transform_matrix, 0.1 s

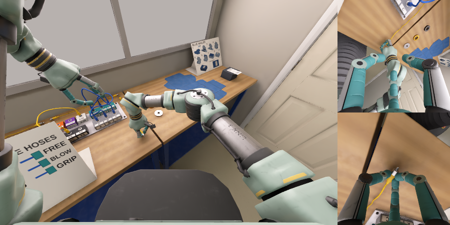R 472 159 24, 0 0 -100, -57 82 0, 7, tips 0 -15 146, 6 8 142, -6 8 142. L 459 289 305, 23 -35 -91, 92 39 8, 45, tips 0 30 147, 26 -15 147, -26 -15 147. Base. Head 0 46. Camera 107 2 577, 69 0 -72, 0 -100 0
right matrix: -0.820 -0.572 0.003 0.472 -0.572 0.820 -0.003 0.159 0.000 -0.004 -1.000 0.024; gripper: 0.007; thumb: 0.000 -0.015 0.146; index: 0.006 0.008 0.142; middle: -0.006 0.008 0.142
left matrix: -0.325 0.917 0.231 0.459 0.854 0.390 -0.345 0.289 -0.407 0.085 -0.910 0.305; gripper: 0.045; thumb: 0.000 0.030 0.147; index: 0.026 -0.015 0.147; middle: -0.026 -0.015 0.147
base: 0.000 0.000 0.000
head: 0.001 0.800

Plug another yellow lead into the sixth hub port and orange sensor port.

right matrix: -0.820 -0.572 0.002 0.477 -0.572 0.820 -0.002 0.162 -0.001 -0.003 -1.000 0.056; gripper: 0.006; thumb: 0.000 0.007 0.133; index: -0.011 -0.007 0.128; middle: 0.011 -0.007 0.128
left matrix: -0.325 0.917 0.231 0.458 0.854 0.390 -0.345 0.289 -0.407 0.085 -0.910 0.306
